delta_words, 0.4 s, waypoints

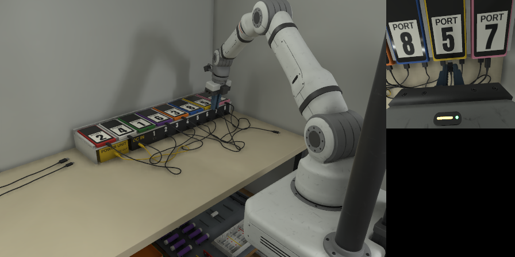R 96 520 1331, -12 98 13, 74 0 67, 11. Base. Camera 600, 0 43 90, 100 0 0

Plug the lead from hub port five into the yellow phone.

R left 3 away 3 tipaway 0 close 11 B500500499
